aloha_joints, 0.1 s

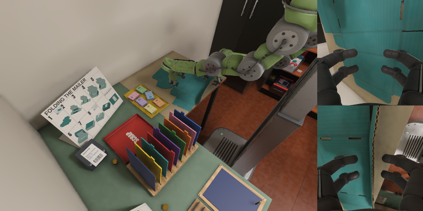R joints -23 -32 47 76 27 -96 -136, 394 -78 819, 17 3 -98, -98 -13 -18, 43, tips 18 -30 131, 18 30 131, -18 30 131, -18 -30 130. L joints 2 20 38 15 62 -91 -75, 582 79 844, 0 -56 -83, 0 83 -56, 46, tips 19 31 131, 18 -31 130, -18 -31 131, -18 31 131. Torso joints 812. Base. Camera 62 930 1680, 42 -50 -76, -76 -64 0
[0.043, 0.351, 0.655, 0.260, 1.082, -1.595, -1.306, 0.36, 0.019, 0.031, 0.131, 0.018, -0.031, 0.130, -0.018, -0.031, 0.131, -0.018, 0.031, 0.131, -0.397, -0.567, 0.814, 1.327, 0.464, -1.678, -2.368, 0.34, 0.018, -0.030, 0.131, 0.018, 0.030, 0.131, -0.018, 0.030, 0.131, -0.018, -0.030, 0.130, 0.812, 0.000, 0.000, 0.000]

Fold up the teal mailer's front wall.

[0.043, 0.351, 0.655, 0.260, 1.082, -1.595, -1.306, 0.36, 0.019, 0.031, 0.131, 0.018, -0.031, 0.130, -0.018, -0.031, 0.131, -0.018, 0.031, 0.131, -0.398, -0.570, 0.815, 1.330, 0.464, -1.678, -2.368, 0.33, 0.018, -0.028, 0.131, 0.018, 0.028, 0.131, -0.018, 0.028, 0.131, -0.018, -0.029, 0.130, 0.812, 0.000, 0.000, 0.000]
